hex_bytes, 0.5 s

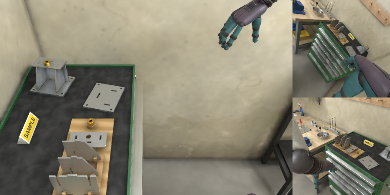R 321 486 780, 0 100 0, -93 0 -36, 96, tips 15 -12 123, 21 106 124, 4 106 125, -13 107 122, -28 104 102. Base. Camera 720, 0 69 72, 100 0 0

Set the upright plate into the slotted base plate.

7E78187FF7FF801800000800800800800800800800800800800800800800800800B834247FA
